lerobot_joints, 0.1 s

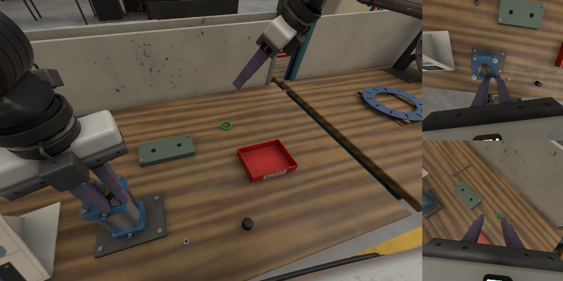R joints 114 51 -99 94 -73 68 -3, 566 -194 261, 35 35 -87, 71 -71 0, 50. L joints 113 41 -93 129 111 -89 107, 313 131 192, 0 0 -100, 34 -94 0, 21. Torso joints 371. Base. Camera 147 -16 499, 66 -14 -74, -20 -98 0
{"right_j1.pos": 113.6, "right_j2.pos": 51.2, "right_j3.pos": -99.3, "right_j4.pos": 93.7, "right_j5.pos": -73.2, "right_j6.pos": 68.4, "right_j7.pos": -2.9, "right_grip.pos": 39, "left_j1.pos": 112.7, "left_j2.pos": 41.4, "left_j3.pos": -93.1, "left_j4.pos": 128.6, "left_j5.pos": 111.0, "left_j6.pos": -88.5, "left_j7.pos": 106.6, "left_grip.pos": 16, "t1.pos": 371.4, "forward.pos": 0.0, "left.pos": 0.0, "turn_left.pos": 0.0}

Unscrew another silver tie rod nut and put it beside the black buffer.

{"right_j1.pos": 113.6, "right_j2.pos": 51.2, "right_j3.pos": -99.3, "right_j4.pos": 93.7, "right_j5.pos": -73.2, "right_j6.pos": 68.4, "right_j7.pos": -2.9, "right_grip.pos": 39, "left_j1.pos": 112.8, "left_j2.pos": 41.3, "left_j3.pos": -91.9, "left_j4.pos": 128.1, "left_j5.pos": 111.8, "left_j6.pos": -89.6, "left_j7.pos": 102.1, "left_grip.pos": 16, "t1.pos": 371.4, "forward.pos": 0.0, "left.pos": 0.0, "turn_left.pos": 0.0}
